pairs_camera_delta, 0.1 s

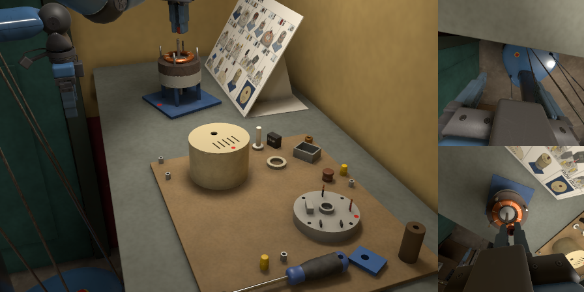R -105 -317 1186, 1 86 51, 91 20 -36, 15. L -389 -110 1169, 1 86 51, 27 49 -83, 94. Base. Camera 1406, -1 -86 -51

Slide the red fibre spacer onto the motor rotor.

R: position x=-9 y=+2 z=+6 rotation rx=+0.6 ry=-0.5 rz=+0.0 grip=-6 | L: position x=+1 y=+0 z=-1 | base forward=+0 left=+0 turn_left=+0.0
